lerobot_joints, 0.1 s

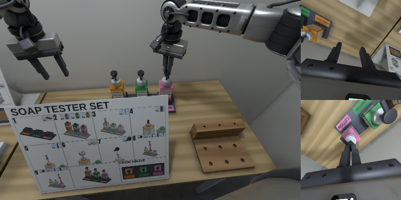R joints 91 38 -93 77 -89 87 83, 534 -226 201, 1 0 -100, 69 72 0, 7. L joints 96 27 -92 67 -85 92 39, 555 168 252, 0 0 -100, 2 100 0, 50. Torso joints 484. Base. Head -17 49. Camera 114 -23 535, 63 -20 -75, -30 -96 0
{"right_j1.pos": 90.9, "right_j2.pos": 38.1, "right_j3.pos": -93.2, "right_j4.pos": 77.0, "right_j5.pos": -89.1, "right_j6.pos": 87.5, "right_j7.pos": 82.8, "right_grip.pos": 6, "left_j1.pos": 96.2, "left_j2.pos": 26.9, "left_j3.pos": -92.5, "left_j4.pos": 67.1, "left_j5.pos": -85.0, "left_j6.pos": 92.4, "left_j7.pos": 39.3, "left_grip.pos": 46, "t1.pos": 484.4, "forward.pos": 0.0, "left.pos": 0.0, "turn_left.pos": 0.0, "pan.pos": -17.2, "tilt.pos": 48.7}

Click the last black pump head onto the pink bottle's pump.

{"right_j1.pos": 91.8, "right_j2.pos": 38.5, "right_j3.pos": -92.8, "right_j4.pos": 77.8, "right_j5.pos": -88.6, "right_j6.pos": 88.6, "right_j7.pos": 83.2, "right_grip.pos": 8, "left_j1.pos": 96.2, "left_j2.pos": 26.9, "left_j3.pos": -92.5, "left_j4.pos": 67.2, "left_j5.pos": -85.0, "left_j6.pos": 92.4, "left_j7.pos": 39.4, "left_grip.pos": 46, "t1.pos": 484.5, "forward.pos": 0.0, "left.pos": 0.0, "turn_left.pos": 0.0, "pan.pos": -17.2, "tilt.pos": 48.7}
